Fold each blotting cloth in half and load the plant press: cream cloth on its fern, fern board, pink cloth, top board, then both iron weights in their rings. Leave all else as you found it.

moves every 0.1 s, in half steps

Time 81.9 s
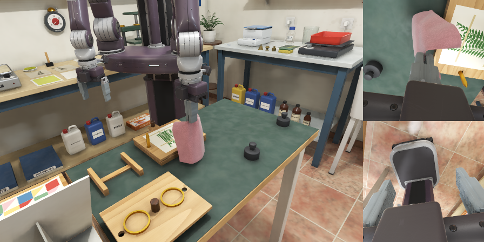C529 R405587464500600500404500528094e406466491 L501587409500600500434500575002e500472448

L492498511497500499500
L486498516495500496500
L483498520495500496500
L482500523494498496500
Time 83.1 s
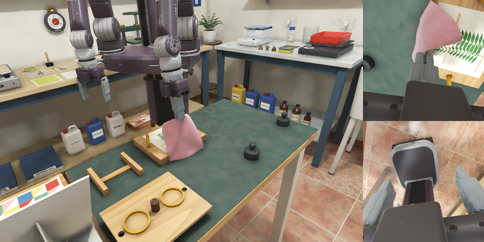C529 R405587464500600500404500528094e406466491 L491590420512598486435518574002e489470455

L482510518493500495500
L485512519492500493500
L487512518491500491500
L487512518492500493500
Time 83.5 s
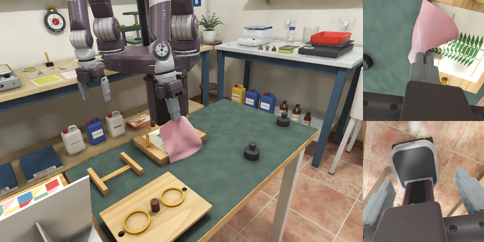C529 R405587464500600500404500528094e406466491 L487593423518596480437527573002e485473460

L487512518492500493500
L487514518489500492500
L487514518489500492500
L487512518492500493500
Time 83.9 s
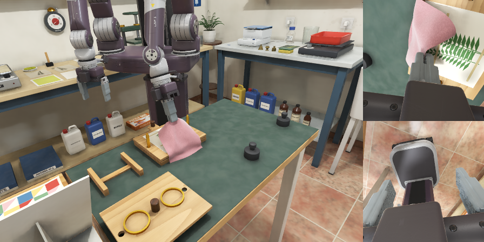C529 R405587464500600500404500528094e406466491 L485596427523594473438535570002e482478466

L487512518492500493500
L489512517492500493500
L489512517490500494500
L486512516490500494500
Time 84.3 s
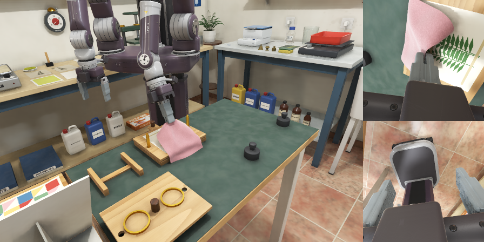C529 R405587464500600500404500528094e406466491 L482600430528590467441543568002e479482471

L487514518492500493500
L490512516493500495500
L491510514494500496500
L492508511496500497500
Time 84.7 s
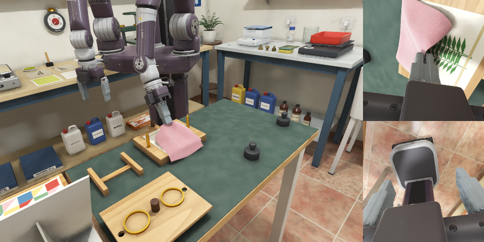C529 R405587464500600500404500528094e406466491 L479602433532587463442549565002e475487474

L495506507498500496500
L497502504
hold
hold
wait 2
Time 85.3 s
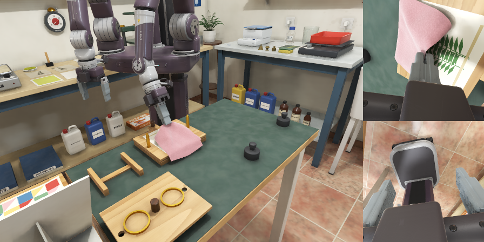C529 R405587464500600500404500528094e406466491 L479603433533587462443550565002e474488474

L498500505
L495504507497500499500
L492508511
L491512514
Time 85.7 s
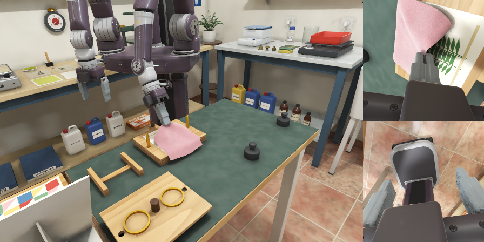C529 R405587464500600500404500528094e406466491 L478604434533586461443551565002e473489475

L489512514
L488512515
L488514515497500499500
L489514514
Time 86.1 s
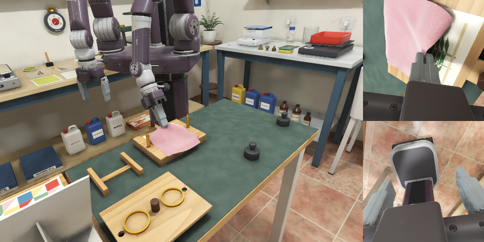C529 R405587464500600500404500528094e406466491 L475607437534586461443552564002e470492476

L489510514
L490510516
L489510517
L489510514
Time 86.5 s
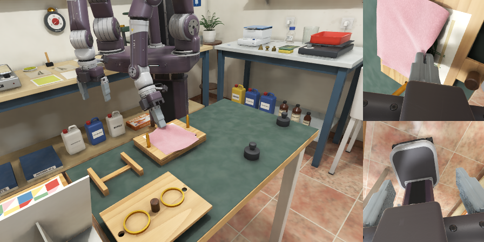C529 R405587464500600500404500528094e406466491 L472610440534585460443552564002e467494477

L489510514
L492508515
L495506512
L497504508
